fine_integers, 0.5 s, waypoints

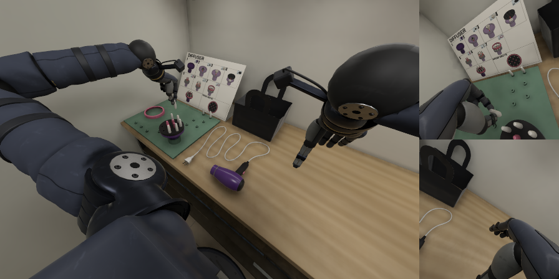R 435 76 235, 0 0 -100, 100 0 0, 96, tips 15 -12 123, 21 106 124, 4 106 125, -13 107 122, -28 104 102. L 346 579 190, 0 0 -100, -80 -60 0, 0, tips 15 -37 124, 16 -57 125, 7 -45 63, -10 -43 56, -22 -42 51. Base. Head 49 44. Camera 104 62 492, 47 54 -70, 76 -65 0
43471,7611,23487,-22209,-22209,18,9600,1493,-1197,12309,2112,10566,12424,394,10619,12530,-1256,10669,12163,-2816,10436,10223,34560,57939,18969,28124,-13997,-72,0,1501,-3728,12419,1600,-5664,12512,662,-4475,6315,-1048,-4298,5582,-2175,-4185,5062,0,0,0,8586,7742

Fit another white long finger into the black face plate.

43477,7625,23485,-22215,-22213,5,9600,1493,-1193,12310,2112,10562,12425,393,10616,12531,-1256,10666,12164,-2816,10434,10224,29277,58569,18307,27782,-14511,-66,13,1624,-4540,12116,1785,-4854,12212,658,-4480,6311,-1072,-4330,5567,-2127,-4183,5052,18,-3,-1,8586,7742
